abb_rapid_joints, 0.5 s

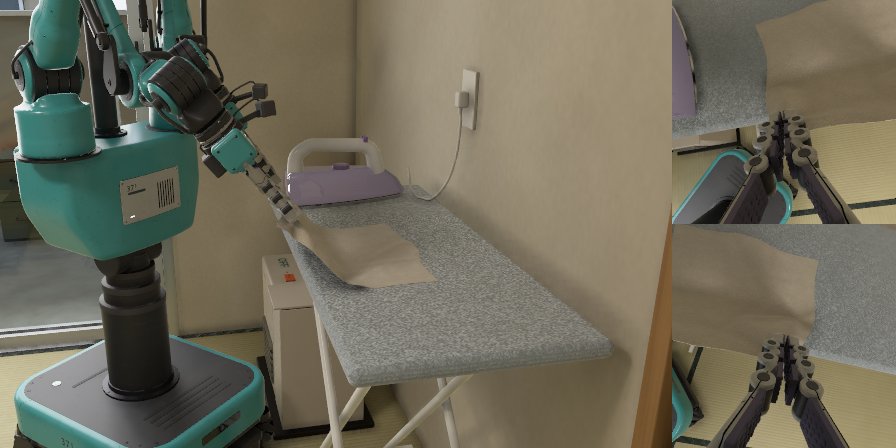R joints 17 40 138 35 73 -68, 663 -221 885, 43 45 -78, 72 -69 0, 2. L joints -43 35 140 -34 89 89, 509 -68 885, 39 41 -83, 72 -69 0, 2. Torso joints 112. Camera 1284 -1052 1213, -51 80 -32, 84 54 0
T_ROB_R: MoveAbsJ [16.7,39.7,138.2,35.3,73.4,-68.4], vmax, fine, tool0;
T_ROB_R: g_MoveTo 1.6;
T_ROB_L: MoveAbsJ [-42.7,35.0,140.0,-34.3,89.3,89.4], vmax, fine, tool0;
T_ROB_L: g_MoveTo 1.6;
Set_torso [112.0];

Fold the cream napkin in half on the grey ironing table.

T_ROB_R: MoveAbsJ [8.9,42.5,131.9,24.5,71.5,-58.6], vmax, fine, tool0;
T_ROB_R: g_MoveTo 4.3;
T_ROB_L: MoveAbsJ [-33.4,34.6,137.4,-25.8,85.3,80.9], vmax, fine, tool0;
T_ROB_L: g_MoveTo 3.9;
